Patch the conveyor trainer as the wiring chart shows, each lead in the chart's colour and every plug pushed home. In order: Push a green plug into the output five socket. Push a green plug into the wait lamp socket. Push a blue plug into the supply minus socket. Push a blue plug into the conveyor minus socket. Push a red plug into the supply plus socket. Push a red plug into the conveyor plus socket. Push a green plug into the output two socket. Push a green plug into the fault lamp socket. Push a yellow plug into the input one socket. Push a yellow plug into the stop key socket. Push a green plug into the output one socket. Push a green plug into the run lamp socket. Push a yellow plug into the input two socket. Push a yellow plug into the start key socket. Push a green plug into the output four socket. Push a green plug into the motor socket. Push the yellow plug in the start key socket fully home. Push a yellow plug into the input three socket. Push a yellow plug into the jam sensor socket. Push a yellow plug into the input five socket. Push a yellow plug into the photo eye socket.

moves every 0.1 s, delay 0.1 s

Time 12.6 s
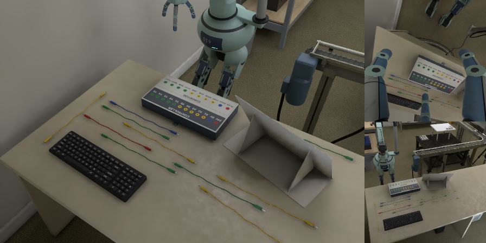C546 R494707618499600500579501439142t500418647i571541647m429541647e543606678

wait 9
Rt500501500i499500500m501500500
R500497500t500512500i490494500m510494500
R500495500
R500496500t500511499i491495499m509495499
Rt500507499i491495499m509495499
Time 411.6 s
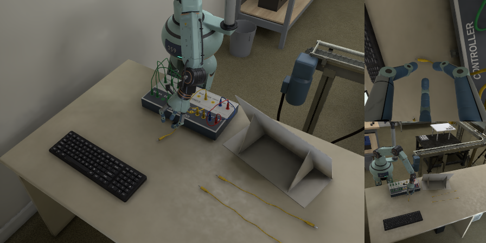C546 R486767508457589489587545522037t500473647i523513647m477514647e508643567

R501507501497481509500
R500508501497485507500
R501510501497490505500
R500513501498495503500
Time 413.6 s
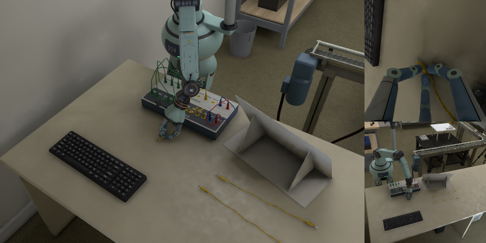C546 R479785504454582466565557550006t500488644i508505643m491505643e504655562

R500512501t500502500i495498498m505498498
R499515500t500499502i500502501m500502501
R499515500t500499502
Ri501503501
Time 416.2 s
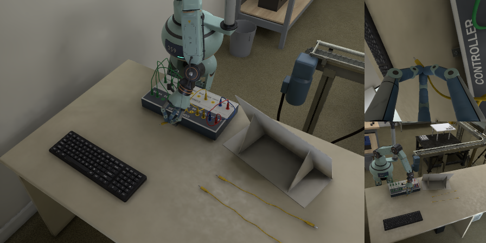C546 R486767511459589478591541498002t500487645i507499641m493499641e506638570

R507487513497526489500
R507488513498526488500
R507488512498526488500
R507490512498526488500
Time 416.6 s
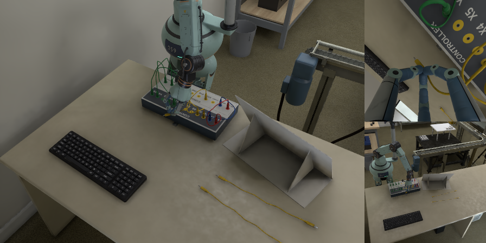C546 R489760517470595489587522456002t500487645i507499641m493499641e504630575

R506490512498526488500
R506490512499526488500
R506491512499526488500
R506491512499526488500
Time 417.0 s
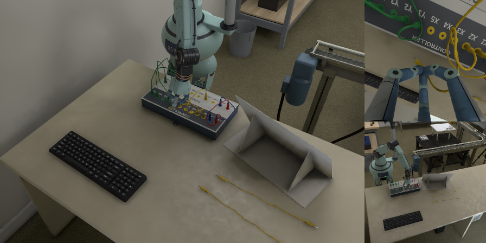C546 R493756523484599495566507425002t500487645i507499641m493499641e501625579

R506492512500526488500
R506492511500525488500
R506492512501526488500
R506492512501525489500
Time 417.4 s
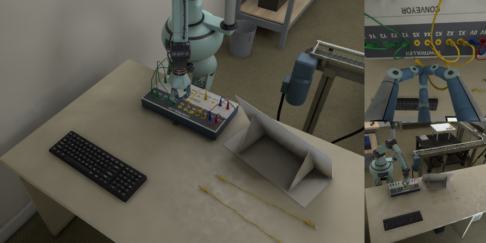C546 R496752528500600497532497405002t500487645i507499641m493499641e497621583

R507493511501525489500
R507493511502526488500
R507493511502526488500
R508493510502525489500
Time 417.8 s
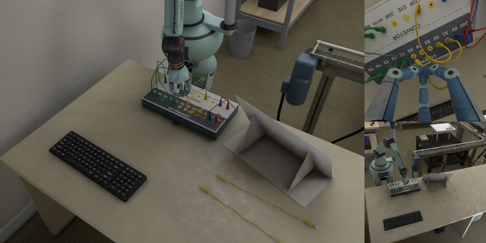C546 R499749532514599496498496400002t500487645i507499641m493499641e495618586

R509494511503526489500
R510495511504526488500
R510494510504525488500
R510494510504525489500
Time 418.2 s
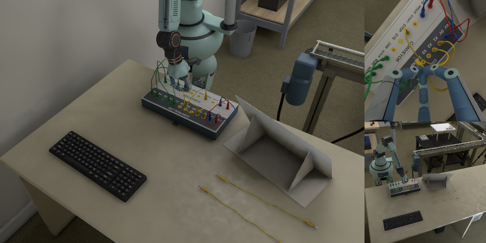C546 R503747537528596492460504408002t500487645i507499641m493499641e492615590

R512495511503526491500
R514496511501525495500
R517496511497518504500
R520496512494510514500
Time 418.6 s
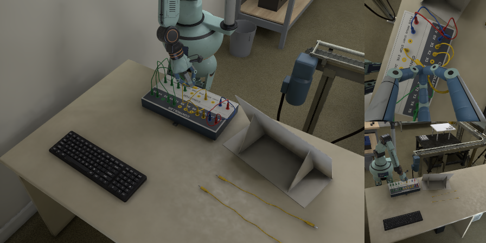C546 R509744541535592482429514431002t500487645i507499641m493499641e492612594

R522497512492502518500
R521498511491496519500
R521500511491493521500
R524501510488491522500
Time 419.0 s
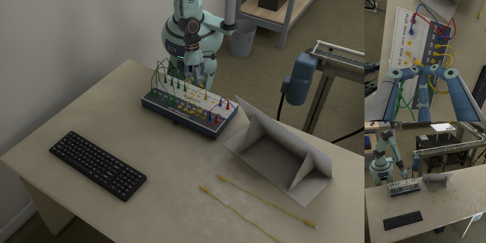C546 R517743546512595470425489435002t500487645i507499641m493499641e504606600

R528503510486489522500
R530505510485488521500
R529509508485487521500
R529515507485486521500
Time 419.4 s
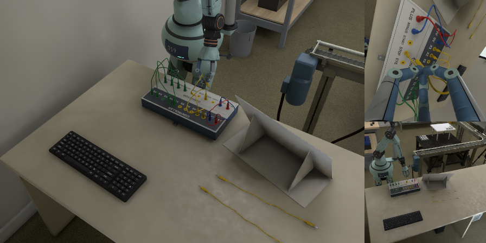C546 R528744550488587452444454431002t500487645i507499641m493499641e521607600

R522521503487489519500
R510528497489493516500
R501529493492496511500
R497523493496499505500
